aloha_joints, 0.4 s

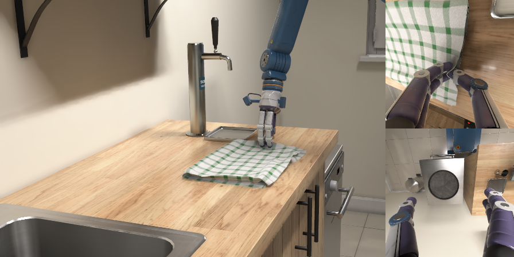R joints 164 1 84 -1 -79 -90, 533 -233 1334, 0 0 -100, 0 100 0, 126, tips 0 -75 146, 12 74 147, -12 74 147. L joints 124 -9 106 -42 -25 136, 503 269 935, 1 36 -93, -1 -93 -36, 0, tips 0 4 145, 12 -2 147, -12 -3 147. Torso joints 838. Camera 76 1709 1340, 40 -88 -23, -91 -41 -4
[2.166, -0.156, 1.849, -0.725, -0.435, 2.375, 0.00, 0.000, 0.004, 0.145, 0.012, -0.002, 0.147, -0.012, -0.003, 0.147, 2.871, 0.022, 1.473, -0.022, -1.382, -1.576, 1.00, 0.000, -0.075, 0.146, 0.012, 0.074, 0.147, -0.012, 0.074, 0.147, 0.838]

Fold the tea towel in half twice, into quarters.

[2.171, -0.156, 1.844, -0.711, -0.441, 2.360, 0.00, 0.000, -0.020, 0.131, 0.012, 0.017, 0.136, -0.012, 0.015, 0.136, 2.871, 0.022, 1.472, -0.022, -1.382, -1.576, 1.00, 0.000, -0.075, 0.146, 0.012, 0.074, 0.147, -0.012, 0.074, 0.147, 0.838]
